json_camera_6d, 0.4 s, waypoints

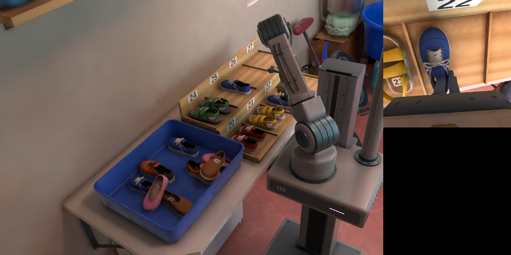R 461 -136 1762, 21 70 68, 61 -64 47, 7. Base. Camera 1076, -12 -78 -61
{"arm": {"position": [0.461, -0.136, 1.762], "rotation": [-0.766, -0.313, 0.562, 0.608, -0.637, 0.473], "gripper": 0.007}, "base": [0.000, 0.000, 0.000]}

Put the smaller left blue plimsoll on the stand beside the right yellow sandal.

{"arm": {"position": [0.462, -0.134, 1.763], "rotation": [-0.766, -0.318, 0.559, 0.613, -0.625, 0.483], "gripper": 0.022}, "base": [0.000, 0.000, 0.000]}
